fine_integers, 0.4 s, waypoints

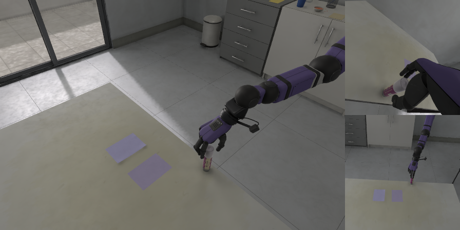R 502 -574 111, 0 -2 -100, 62 -78 1, 54, tips 15 13 122, 24 82 123, 6 82 123, -8 29 74, -18 31 65. Base. Camera 1056 -554 771, -71 -20 -67, -28 96 0
50156,-57390,11120,29519,10285,-122,5439,1510,1254,12184,2360,8150,12302,593,8235,12268,-815,2946,7368,-1783,3090,6544,0,0,0

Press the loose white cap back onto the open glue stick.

50115,-57305,14025,29517,10284,-121,5474,1523,1213,12182,2360,8250,12302,588,8176,12264,-815,3046,7668,-1783,3190,6944,17,-12,-1
